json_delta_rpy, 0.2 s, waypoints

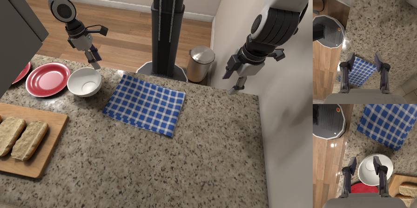R 527 -202 121, 9 24 -97, 93 32 16, 47. L 570 329 192, 0 0 -100, 94 34 0, 55. Camera 925 139 632, -45 -8 -89, -21 98 1

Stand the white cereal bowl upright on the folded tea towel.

{"right": {"position": {"x": 1.3, "y": -30.8, "z": 3.6}, "rotation": {"roll": -1.8, "pitch": -3.3, "yaw": 9.1}}, "left": {"position": {"x": -0.9, "y": -0.2, "z": 0.6}, "rotation": {"roll": 0.1, "pitch": -0.1, "yaw": 0.0}}}
